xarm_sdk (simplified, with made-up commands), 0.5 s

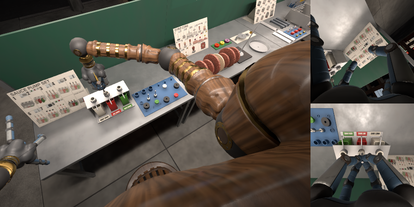R 727 14 1100, -1 0 -100, 68 73 -1, 4, tips 0 -11 179, 12 0 179, 1 13 179, -12 0 179. L 570 440 1082, 75 2 -66, -3 100 0, 57, tips 0 39 179, 146 0 158, 0 -38 179, -145 0 158. Base. Camera 97 -29 1773, 45 -25 -86, -48 -88 0
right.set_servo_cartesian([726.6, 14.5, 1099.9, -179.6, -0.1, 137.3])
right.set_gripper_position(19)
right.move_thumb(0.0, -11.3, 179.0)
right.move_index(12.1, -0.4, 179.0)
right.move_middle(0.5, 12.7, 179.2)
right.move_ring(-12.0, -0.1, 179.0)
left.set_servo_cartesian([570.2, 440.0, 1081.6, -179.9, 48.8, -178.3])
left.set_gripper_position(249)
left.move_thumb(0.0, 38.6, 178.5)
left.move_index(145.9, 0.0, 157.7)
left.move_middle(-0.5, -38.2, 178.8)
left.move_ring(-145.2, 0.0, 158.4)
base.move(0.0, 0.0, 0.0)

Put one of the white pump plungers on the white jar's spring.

right.set_servo_cartesian([753.4, 105.2, 1086.2, -180.1, 0.2, 137.3])
right.set_gripper_position(0)
right.move_thumb(0.0, -2.8, 174.4)
right.move_index(-0.2, -0.2, 172.2)
right.move_middle(0.3, -0.7, 171.3)
right.move_ring(0.4, 0.0, 172.5)
left.set_servo_cartesian([570.1, 440.0, 1081.5, -179.8, 48.8, -178.3])
left.set_gripper_position(251)
left.move_thumb(0.0, 38.8, 178.6)
left.move_index(145.9, 0.0, 157.9)
left.move_middle(-0.4, -38.6, 178.9)
left.move_ring(-146.5, 0.0, 157.9)
base.move(0.0, 0.1, 0.0)
